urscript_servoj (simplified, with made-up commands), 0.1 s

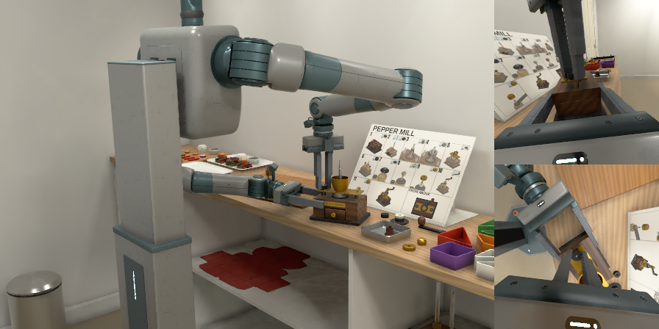R joints 78 26 -103 114 72 -78 20, 488 -70 109, 0 1 -100, 95 -31 0, 23. L joints 7 23 -46 97 109 -22 90, 492 -79 58, 40 -91 -8, -92 -40 0, 100. Torso joints 880. Base. Camera -842 -1400 607, 59 78 -22, 79 -61 -3
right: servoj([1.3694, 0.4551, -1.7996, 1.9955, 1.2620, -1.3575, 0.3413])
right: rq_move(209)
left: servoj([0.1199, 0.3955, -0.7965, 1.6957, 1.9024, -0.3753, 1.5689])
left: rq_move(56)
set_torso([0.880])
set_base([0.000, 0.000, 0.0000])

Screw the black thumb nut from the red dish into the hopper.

right: servoj([1.3284, 0.4649, -1.7380, 1.9945, 1.2564, -1.4129, 0.8865])
right: rq_move(235)
left: servoj([0.1277, 0.4059, -0.8111, 1.7062, 1.8873, -0.3546, 1.5955])
left: rq_move(76)
set_torso([0.879])
set_base([0.000, 0.000, -0.0002])
